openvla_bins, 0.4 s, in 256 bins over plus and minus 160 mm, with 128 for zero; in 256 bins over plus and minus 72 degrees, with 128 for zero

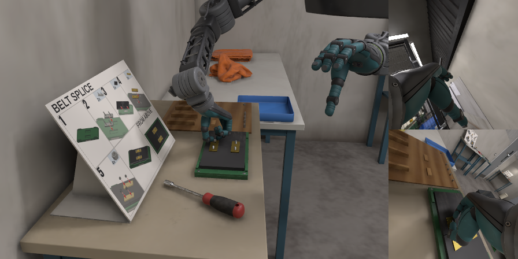R 64 38 1064, 1 95 31, 79 -20 58, 4, tips 17 33 106, 18 61 108, 6 43 74, -10 40 66. L 227 -71 609, -53 78 -34, 40 58 71, 96, tips 15 12 123, 21 -106 124, 4 -106 125, -13 -107 122. Base. Camera 479, -2 -92 -39

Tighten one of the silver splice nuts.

128 128 128 128 128 128 0 128 132 129 128 123 128 128 128 128 128 128 128 128 128 128 128 128 128 255 128 128 128 128 128 128 128 128 128 128 128 128 128 128 128
